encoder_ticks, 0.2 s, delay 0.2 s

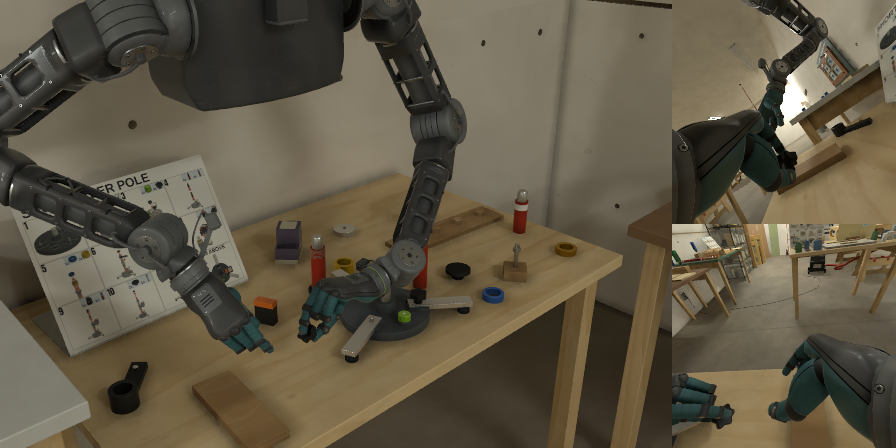R joints -51 45 -9 133 15 -31 67, 249 -186 151, -2 60 -80, 96 -22 -19, 30, tips 15 16 125, 15 77 126, 6 44 75, -10 40 66. L joints 4 33 -66 91 138 -33 -128, 223 -67 93, 1 -71 -70, -2 70 -71, 10, tips 16 -29 124, 15 -62 125, 7 -45 62, -10 -43 56. Torso joints 450. Base. Camera 1099 -698 805, -71 56 -42, 63 78 -2
1469,2554,1951,3560,2215,1695,2814,30,15,16,125,15,77,126,6,44,75,-10,40,66,2097,2425,1301,3087,3622,1669,594,10,16,-29,124,15,-62,125,7,-45,62,-10,-43,56,450,0,0,2048

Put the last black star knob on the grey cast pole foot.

1509,2381,1848,3518,2149,1632,2844,30,15,16,125,15,77,126,6,43,74,-10,40,66,2097,2425,1300,3088,3621,1671,595,0,16,-39,121,17,-51,121,7,-45,62,-10,-43,56,450,0,0,2048
